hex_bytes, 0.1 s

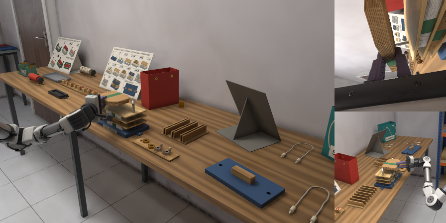R -283 400 1151, 22 0 97, 0 100 0, 19. Base. Camera 550, 0 37 93, 100 1 0

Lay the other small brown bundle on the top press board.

81287981E800800800FFF800800800
